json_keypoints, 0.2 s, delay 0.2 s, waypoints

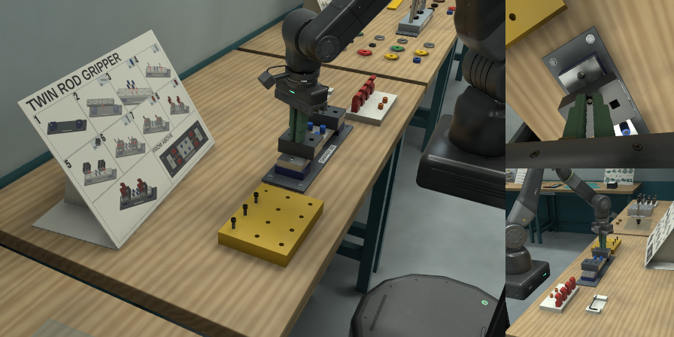R 410 273 95, 1 0 -100, 91 -42 0, 8. Base. Camera 53 1173 616, 39 -75 -53, -88 -47 1
{"arm": {"points": [409.6, 272.6, 214.8, 397.8, 278.7, 94.8, 423.0, 267.2, 94.9]}, "base": [0.0, 0.0, 0.000]}

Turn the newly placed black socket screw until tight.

{"arm": {"points": [409.8, 271.9, 214.4, 407.2, 281.6, 94.4, 412.4, 261.9, 94.4]}, "base": [-0.1, 0.5, 0.000]}
